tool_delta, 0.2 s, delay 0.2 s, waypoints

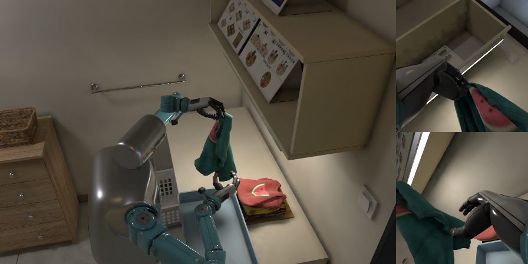R 78 1058 1108, -7 0 100, 100 0 7, 50, tips 15 14 124, 21 79 125, 4 79 125. L 65 842 1231, 78 62 -10, -61 78 8, 2, tips 13 -39 123, 22 -54 125, 5 -57 124. Base. Camera 1378, -2 60 80, 100 3 0

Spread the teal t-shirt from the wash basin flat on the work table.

R515494523499500500501t500500500i500499500m500500500 L500500500500500500498t503486495i499508497m500504498 B500501500
